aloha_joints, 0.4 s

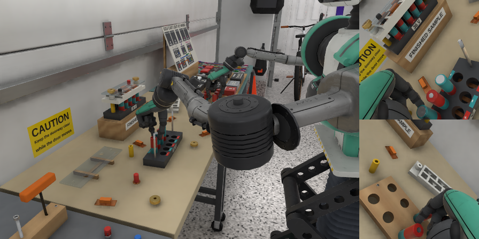R joints -21 67 31 110 77 -61 -9, 441 -441 916, 0 0 -100, 96 26 0, 18, tips 15 24 124, 16 69 126, 6 44 74, -10 40 66, -21 40 59. L joints 83 36 -83 97 59 -59 36, 557 33 923, -1 -1 -100, -87 49 0, 7, tips 15 -30 124, 16 -60 125, 7 -45 63, -10 -43 56, -22 -42 51. Torso joints 257. Base. Camera 278 766 1298, 24 -89 -38, -96 -27 0
[1.444, 0.636, -1.441, 1.701, 1.033, -1.032, 0.635, 0.08, 0.015, -0.030, 0.124, 0.016, -0.060, 0.125, 0.007, -0.045, 0.063, -0.010, -0.043, 0.056, -0.022, -0.042, 0.051, -0.375, 1.168, 0.544, 1.920, 1.341, -1.073, -0.158, 0.19, 0.015, 0.024, 0.124, 0.016, 0.069, 0.126, 0.006, 0.044, 0.074, -0.010, 0.040, 0.066, -0.021, 0.040, 0.059, 0.257, 0.000, 0.000, 0.000]

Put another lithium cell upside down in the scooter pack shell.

[1.443, 0.635, -1.441, 1.699, 1.033, -1.032, 0.633, 0.07, 0.015, -0.029, 0.124, 0.016, -0.061, 0.125, 0.007, -0.044, 0.063, -0.011, -0.042, 0.056, -0.022, -0.042, 0.051, -0.372, 1.170, 0.538, 1.917, 1.341, -1.068, -0.158, 0.11, 0.015, 0.029, 0.124, 0.015, 0.064, 0.126, 0.006, 0.044, 0.074, -0.010, 0.040, 0.065, -0.021, 0.040, 0.059, 0.257, 0.000, 0.000, 0.000]
